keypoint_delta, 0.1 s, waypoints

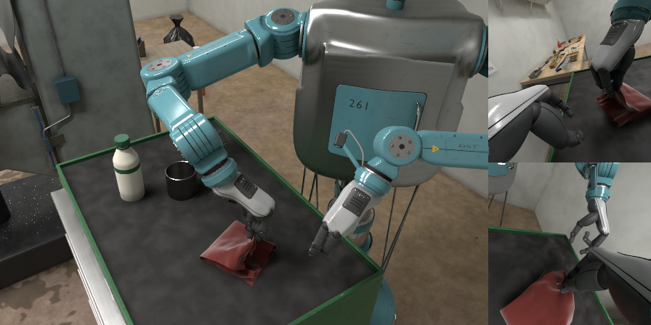R 19 613 583, -1 100 0, 90 1 -43, 0, tips 15 43 126, 17 57 127, 6 45 63. L 137 602 551, -31 94 15, 46 1 89, 19, tips 15 -23 124, 15 -71 125, 7 -43 74. Camera 687, 0 61 80, 100 0 0

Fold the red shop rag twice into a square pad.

R516510492475496510483500507t501518494i502482494m500500500 L499501500498499497502499505t500501500i500500500m500500499
